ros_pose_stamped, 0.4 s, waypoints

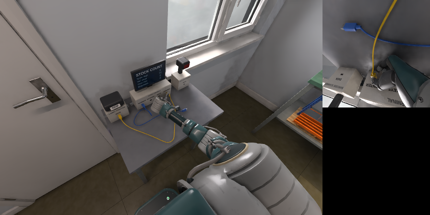R 596 -411 38, 67 -74 -4, 1 6 -100, 1, tips 15 35 124, 16 56 125, 7 45 63, -10 43 56, -22 41 51. Base. Head -33 52. Camera 114 -45 673, 52 -33 -79, -55 -84 0
pose: {position: {x: 0.5957, y: -0.4108, z: 0.0378}, orientation: {x: -0.243, y: 0.679, z: -0.640, w: 0.266}}
gripper: {position: 0.0007}
thumb: {thumb_x: 0.0154, thumb_y: 0.0350, thumb_z: 0.1238}
index: {index_x: 0.0163, index_y: 0.0565, index_z: 0.1251}
middle: {middle_x: 0.0067, middle_y: 0.0448, middle_z: 0.0626}
ring: {ring_x: -0.0101, ring_y: 0.0432, ring_z: 0.0555}
little: {little_x: -0.0219, little_y: 0.0415, little_z: 0.0509}
base: {forward: 0.0000, left: 0.0000, turn_left: 0.000}
head: {pan: -0.577, tilt: 0.906}

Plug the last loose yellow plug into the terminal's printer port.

pose: {position: {x: 0.6013, y: -0.4096, z: 0.0378}, orientation: {x: -0.244, y: 0.679, z: -0.639, w: 0.267}}
gripper: {position: 0.0000}
thumb: {thumb_x: 0.0174, thumb_y: 0.0636, thumb_z: 0.1112}
index: {index_x: 0.0213, index_y: 0.0290, index_z: 0.1116}
middle: {middle_x: 0.0067, middle_y: 0.0449, middle_z: 0.0626}
ring: {ring_x: -0.0103, ring_y: 0.0435, ring_z: 0.0553}
little: {little_x: -0.0212, little_y: 0.0407, little_z: 0.0510}
base: {forward: 0.0001, left: 0.0000, turn_left: 0.000}
